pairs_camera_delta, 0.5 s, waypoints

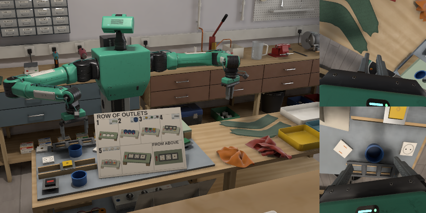R -429 138 1758, -2 92 38, -82 21 -53, 110. L 404 -56 2016, 0 93 37, -75 25 -61, 20. Base. Camera 942, 0 -92 -39

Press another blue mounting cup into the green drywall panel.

R: position x=+0 y=+20 z=+9 rotation rx=+0.1 ry=-0.5 rz=-0.1 grip=-65 | L: position x=+0 y=+0 z=+0 | base forward=+0 left=+0 turn_left=+0.0
